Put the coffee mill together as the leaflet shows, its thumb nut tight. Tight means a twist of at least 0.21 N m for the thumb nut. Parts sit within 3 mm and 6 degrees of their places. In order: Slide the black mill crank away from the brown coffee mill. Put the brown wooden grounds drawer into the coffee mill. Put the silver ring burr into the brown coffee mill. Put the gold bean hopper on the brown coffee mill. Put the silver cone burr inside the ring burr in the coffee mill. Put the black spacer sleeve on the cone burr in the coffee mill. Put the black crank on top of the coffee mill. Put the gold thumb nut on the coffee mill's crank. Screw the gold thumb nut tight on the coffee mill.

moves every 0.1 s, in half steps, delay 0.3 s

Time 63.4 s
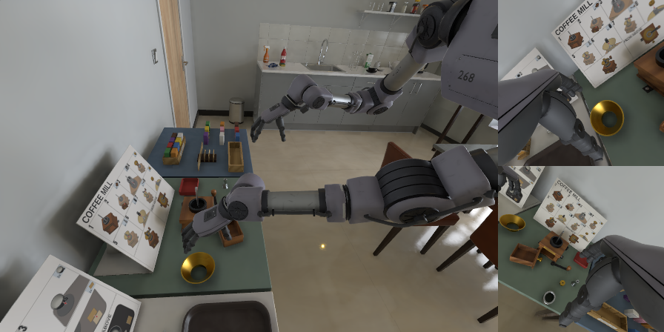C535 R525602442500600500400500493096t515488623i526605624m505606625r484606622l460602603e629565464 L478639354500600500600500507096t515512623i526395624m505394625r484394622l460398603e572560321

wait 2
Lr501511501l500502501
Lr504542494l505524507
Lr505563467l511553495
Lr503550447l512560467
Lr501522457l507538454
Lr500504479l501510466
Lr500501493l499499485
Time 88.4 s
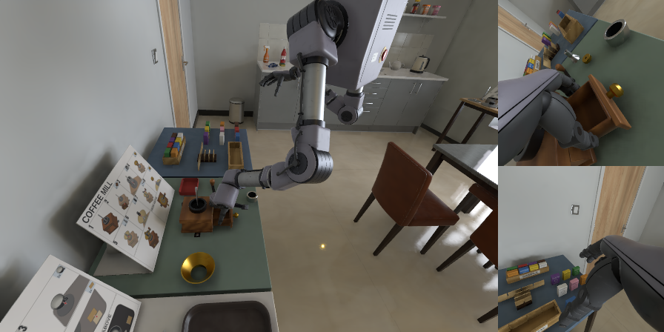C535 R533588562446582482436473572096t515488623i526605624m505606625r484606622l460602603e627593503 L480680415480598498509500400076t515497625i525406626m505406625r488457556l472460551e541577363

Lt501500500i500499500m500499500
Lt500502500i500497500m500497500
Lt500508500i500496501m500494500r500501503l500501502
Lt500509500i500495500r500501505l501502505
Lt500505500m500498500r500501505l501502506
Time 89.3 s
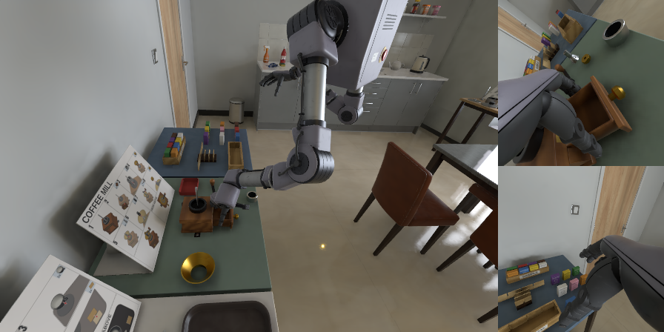C535 R534588563446582482436473572096t515488623i526605624m505606625r484606622l460602603e627593503 L481680415480598498509500400094t515508624i525400626m505399625r488458561l473462556e542577364

L506474499i500497498r500501501
L521464501501502504500i500496497
L538464503502506508500i500497498
L567484505501512512500i500500499
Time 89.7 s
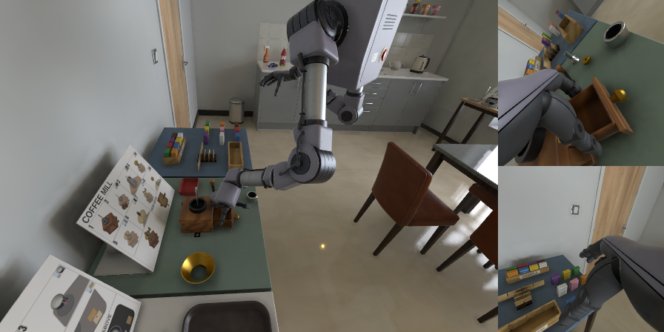C535 R533588562446582482436473572096t515488623i526605624m505606625r484606622l460602603e627593503 L481678415480598498509499400091t515507624i525401627m505399625r489459566l473462559e543576363

L582504507500518516500
L576520509499516515500
L553528506501512512500t500498500i500504500m500502500
L519530504t500495500i499507500m500505500
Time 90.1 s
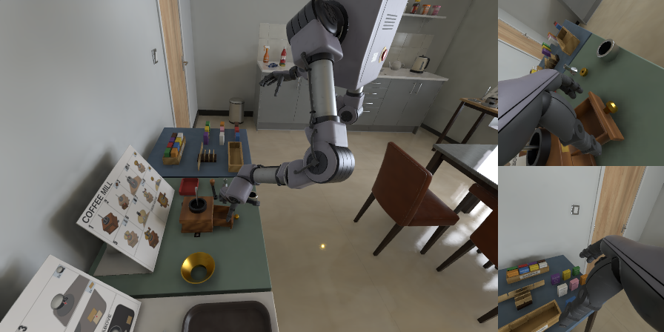C535 R533588562446582482436473572096t515488623i526605624m505606625r484606622l460602603e627593503 L491673416473596499503500400093t515507624i525399625m505399625r489460566l473462559e551572359

L492526500500502502500t500492500i499509500m500508500
L471514499t500490500i499510500m500510500
L458504496t500490500i499510500m500511500
L449500493t500490500i499506500m500510500
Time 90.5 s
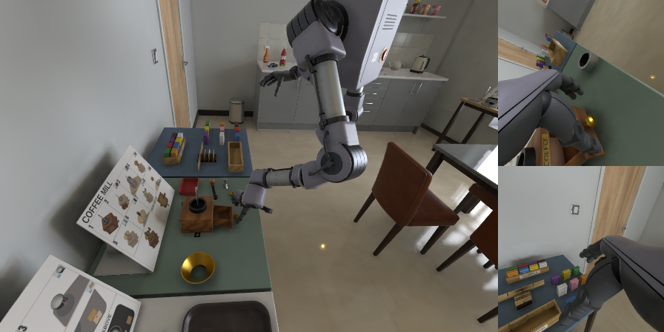C535 R534588562446582482436473572096t515488623i526605624m505606625r484606622l460602603e627593503 L500679417466594502495500400084t515503625i525405625m505403625r489460566l473462559e560573362

L445498494t499496500i500504500m500505500
L446498496t499497500i500502500m500503500
L448498496t500488499i499508500m500507499r500500499l500500499
L452498499t501473496i499514499m500514497r500500497l500500497
